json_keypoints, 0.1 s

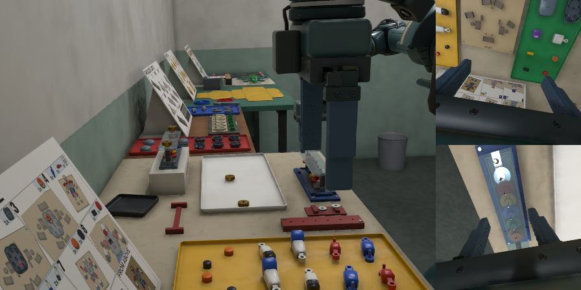R 286 -361 105, 0 0 -100, 100 2 0, 60. L 425 376 305, 0 0 -100, 0 100 0, 110. Base. Camera 514 790 429, 2 -97 -26, -100 -1 -4
{"right": {"points": [285.8, -360.6, 225.0, 245.8, -361.3, 104.9, 326.1, -359.7, 105.0]}, "left": {"points": [425.3, 375.5, 425.4, 425.3, 440.5, 305.4, 425.5, 310.5, 305.4]}, "base": [0.0, 0.0, 0.000]}

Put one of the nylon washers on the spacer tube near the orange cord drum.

{"right": {"points": [284.0, -326.8, 234.9, 243.8, -327.5, 115.0, 324.0, -325.9, 114.9]}, "left": {"points": [425.6, 375.5, 425.2, 425.6, 440.6, 305.2, 425.7, 310.6, 305.2]}, "base": [0.0, -0.2, 0.000]}
